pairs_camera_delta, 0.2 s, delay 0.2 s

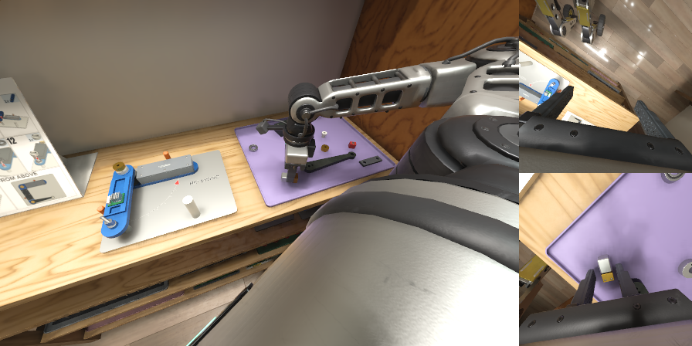R 87 -3 514, 0 64 77, 11 -76 64, 37. L -404 121 2, 0 64 77, -74 51 -43, 110. Base. Head -42 50. Camera 433, 0 -64 -77

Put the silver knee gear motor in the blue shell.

R: position x=+0 y=+11 z=+13 rotation rx=+0.0 ry=-0.3 rz=-0.4 | L: position x=+0 y=+0 z=+0 | head pan=+0.1 tilt=+0.0
